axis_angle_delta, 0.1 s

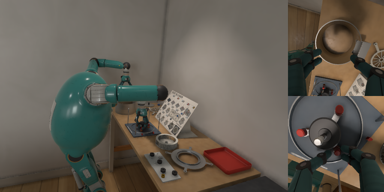R 377 -43 50, 5 -3 -100, 57 -82 5, 21, tips 0 -19 145, 12 19 147, -12 19 146. L 379 419 217, 0 1 -100, 98 21 1, 68, tips 0 43 145, 12 -42 147, -12 -42 147. Base. Camera -115 -1180 615, 39 89 -25, 92 -38 8

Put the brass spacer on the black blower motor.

right position: 0.0 0.0 0.2; gripper: 2.2; thumb: 0.0 -0.1 0.0; index: 0.0 0.0 0.0; middle: 0.0 0.1 0.0
left position: 0.0 0.0 0.0; gripper: 6.9; thumb: 0.0 0.0 0.0; index: 0.0 0.0 0.0; middle: 0.0 -0.1 0.0
